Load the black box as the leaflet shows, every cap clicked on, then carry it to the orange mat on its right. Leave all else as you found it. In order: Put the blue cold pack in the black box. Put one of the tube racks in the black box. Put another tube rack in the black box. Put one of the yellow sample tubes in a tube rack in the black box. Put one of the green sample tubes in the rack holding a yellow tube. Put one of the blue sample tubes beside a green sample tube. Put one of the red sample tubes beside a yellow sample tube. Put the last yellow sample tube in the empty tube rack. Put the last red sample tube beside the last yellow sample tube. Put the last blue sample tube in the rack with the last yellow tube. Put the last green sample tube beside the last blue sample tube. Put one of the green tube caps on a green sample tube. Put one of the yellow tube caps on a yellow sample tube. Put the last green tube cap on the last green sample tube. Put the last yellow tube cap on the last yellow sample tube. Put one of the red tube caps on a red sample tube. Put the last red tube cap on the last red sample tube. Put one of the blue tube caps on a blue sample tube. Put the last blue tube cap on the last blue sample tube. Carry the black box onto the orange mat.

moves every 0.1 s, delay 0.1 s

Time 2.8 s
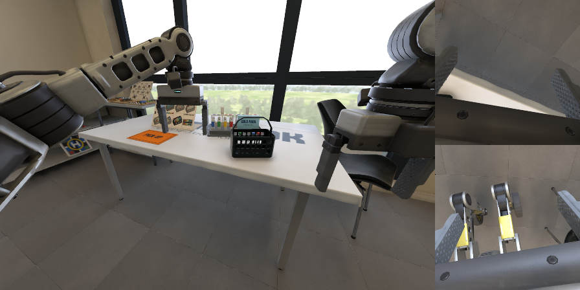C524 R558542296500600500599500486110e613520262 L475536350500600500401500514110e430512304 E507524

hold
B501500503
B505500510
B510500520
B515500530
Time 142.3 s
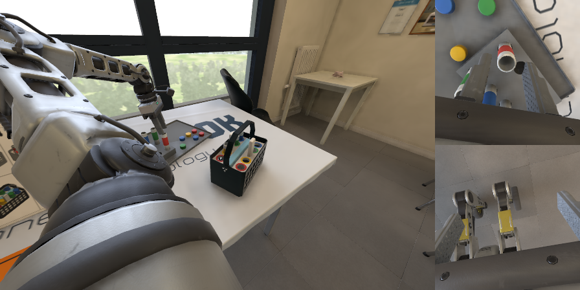C535 R591538225500600500552500415110e600516161 L442578382517599501505500400038e416503314 E558536

L498515500
L499513500
L499509500
L500505500
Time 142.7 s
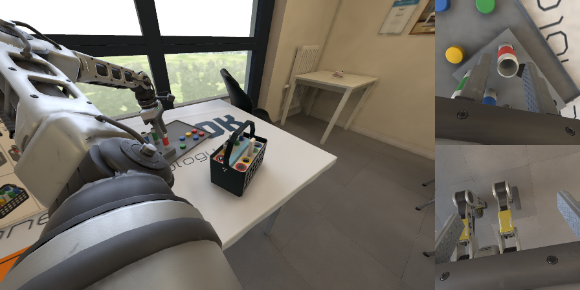C535 R591538225500600500552500415110e600516161 L442583382517599501505500400038e416504316 E558536

hold
L500500500
hold
L500500500500499500462
hold
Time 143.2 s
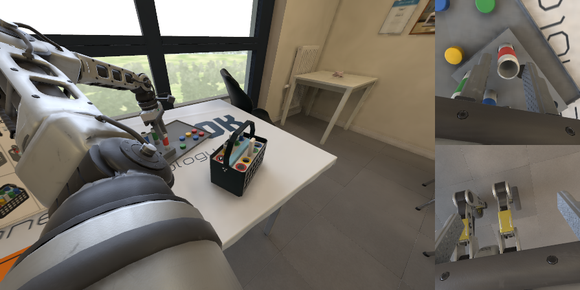C535 R591538225500600500552500415110e600516161 L442584382517599501505500400038e416505316 E558536

hold
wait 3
L500496500
L500492500
L500486500
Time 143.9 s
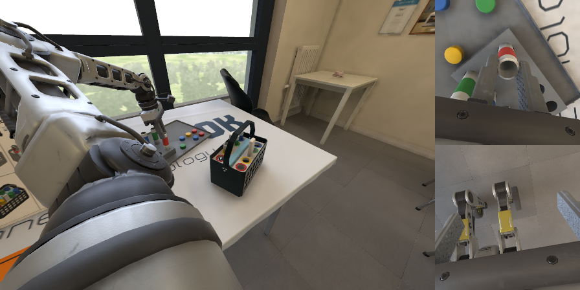C535 R591538225500600500552500415110e600516161 L442584382517599501506500400023e416504316 E558536

L500480500
L500475500
L500471499
L500462500
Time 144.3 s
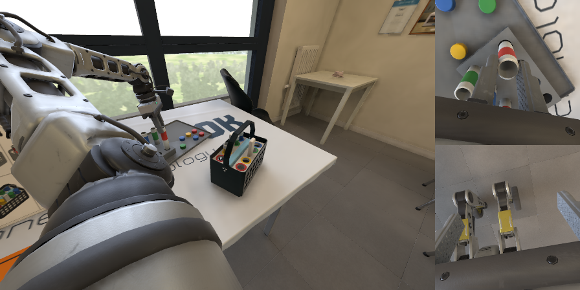C535 R591538225500600500552500415110e600516161 L442577382517599501506500400023e416502314 E558536

L500455500
L502456499
L504463498
L508474495500498500500
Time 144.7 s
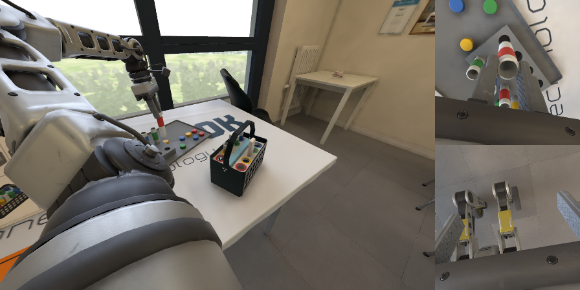C535 R591538225500600500552500415110e600516161 L442558382517599501506500400023e417497311 E558536

L513483492500496500500
L520487489500495500500
L528489486500495500500
L535490480500495500500e498495492
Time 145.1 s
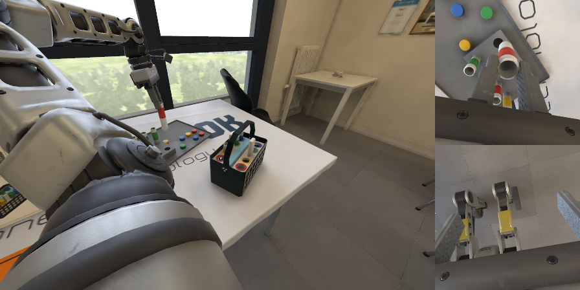C535 R591538225500600500552500415110e600516161 L447549378517599502510500401023e419492308 E558536

L539491476500495499500e491507495
L542493473500495499500e490513499
L544495472499495499500e493512504
L545496472499494499500e499507507
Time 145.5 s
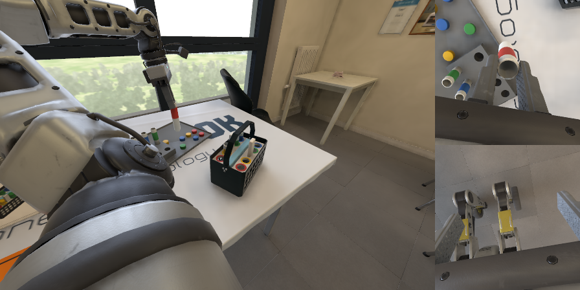C535 R591538225500600500552500415110e600516161 L464546369517599504518500402023e416493306 E558536

L545496474500494499500
L543498474500495500500
L541499473499496500500
L540500474499496499500
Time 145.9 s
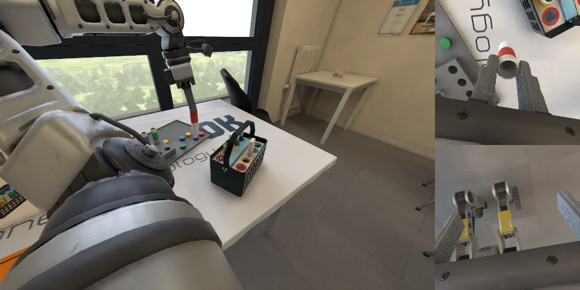C535 R591538225500600500552500415110e600516161 L482544357516599505526501403023e418493308 E558536

L539502476500496499500
L534509478
L526517482499498499500
L515523490
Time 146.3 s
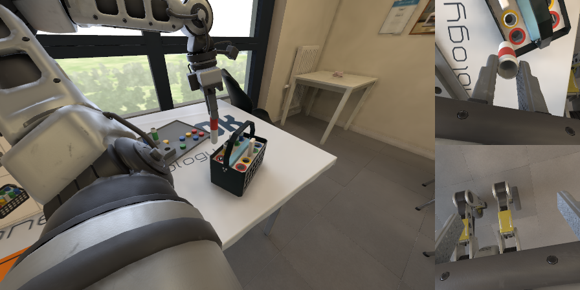C535 R591538225500600500552500415110e600516161 L498546346516599506531501405023e424488312 E558536

L506525496
L502519499
L501510500
L500504500
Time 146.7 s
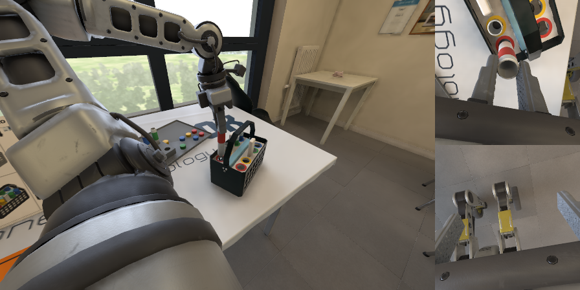C535 R591538225500600500552500415110e600516161 L502555343517598505532499405023e427489315 E558536

hold
hold
hold
L500502500
L500504500501500501500
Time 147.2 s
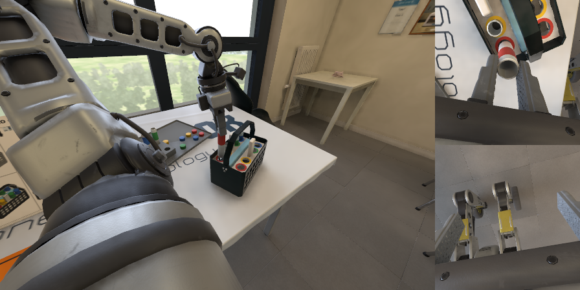C535 R591538225500600500552500415110e600516161 L502556343517598505532499405023e427489315 E558536

L499508500
L499511500
L500513499
L501514500
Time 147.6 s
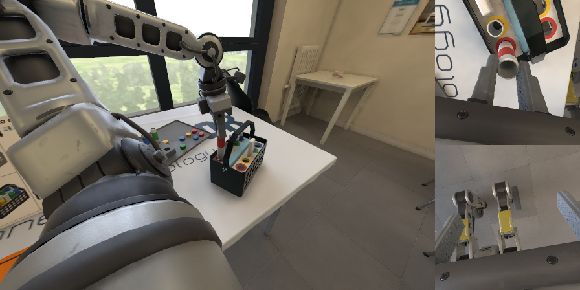C535 R591538225500600500552500415110e600516161 L502559343516599506532500405023e427489316 E558536

L501517500
L500520499
L500523499
L500523500
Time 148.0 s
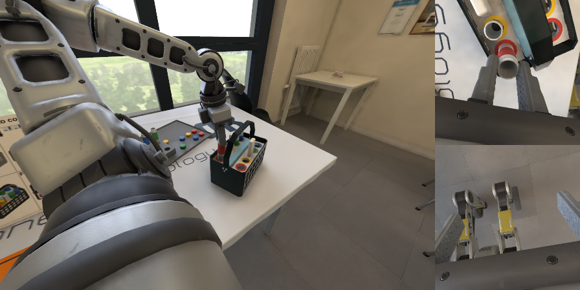C535 R591538225500600500552500415110e600516161 L503566343516599506532500405023e429490318 E558536

L500520500
L500515500
L500509501
L500505501
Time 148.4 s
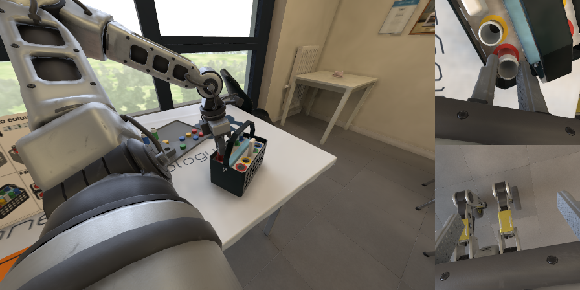C535 R591538225500600500552500415110e600516161 L503575343516599506532500405023e430492321 E558536

hold
L500501500
hold
hold
L500500500500500500514
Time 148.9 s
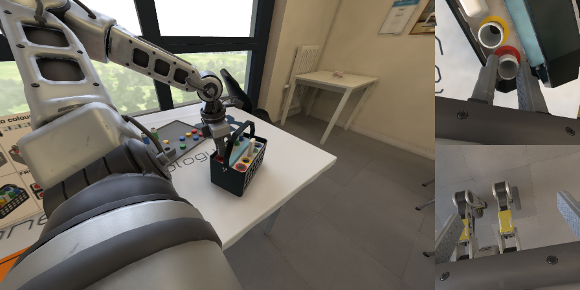C535 R591538225500600500552500415110e600516161 L503576343516599506532500405023e431492322 E558536

L500500500500500500505
hold
hold
hold
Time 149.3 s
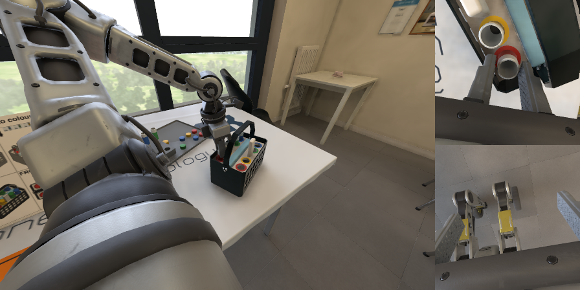C535 R591538225500600500552500415110e600516161 L503576343516599506532500405028e431492322 E558536

hold
L500497500
L500493500
L500486500
L499480500500500500510
L498473501
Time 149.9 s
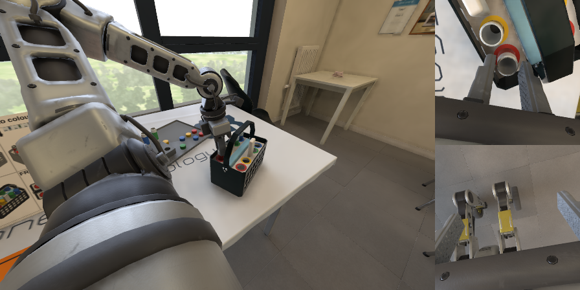C535 R591538225500600500552500415110e600516161 L503573343516599506532500405028e430491321 E558536

L496470502500499500500
L490477504500496499500
L483487506501492498500
L474493508501490498500
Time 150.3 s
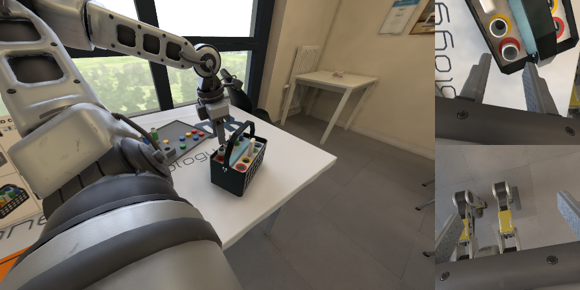C535 R591538225500600500552500415110e600516161 L501563344516598506533501406038e426490315 E558536

L467494508501490498500e474511475
L459494509501491497500e466525475
L453495510502491498500e464534473
L449496510502490498500e467537472
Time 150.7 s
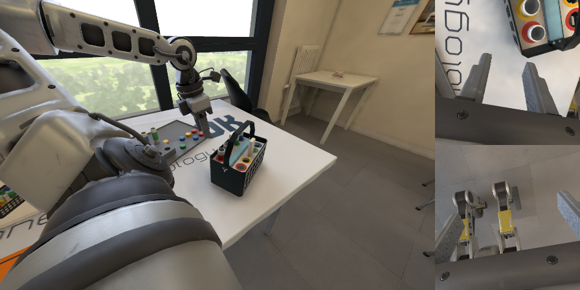C535 R591538225500600500552500415110e600516161 L487559348519598510547500412038e415494305 E558536

L448497509501490498500e471539472
L449498509501490498500e477541475
L450499509501490499500e482543479
L452499510501491500500e487542485
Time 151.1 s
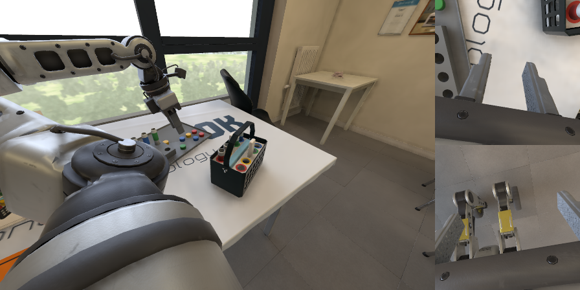C535 R591539225500600500552500415110e600516161 L465558352522596515559499420038e402512293 E558536

L454499511501491500500e492538491
L453502511500490500500
L450505511500490501500e497514487
L447507511500490501500e498519491
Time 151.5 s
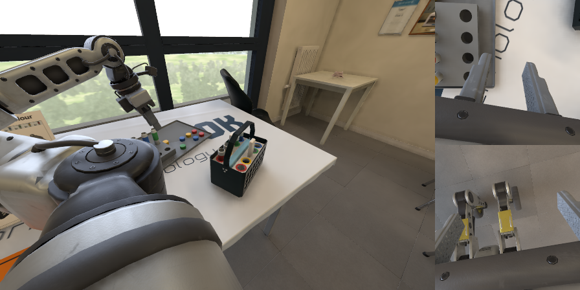C535 R591539225500600500552500415110e600516161 L446558356521596519570499428038e398527287 E558536

L447509512500491501500
L449511511500491501500e498510494
L453511509500491501500
L459512508500490501500
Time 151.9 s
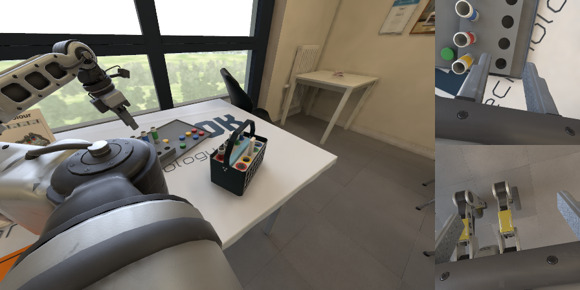C536 R591538225500600500552500415110e600516161 L423561361518596521579499439038e397532283 E558536

L465513507500490501500e500508498
L475513506501491501500
L484515504501492500500e501515500
L492517502500495500500e501519501
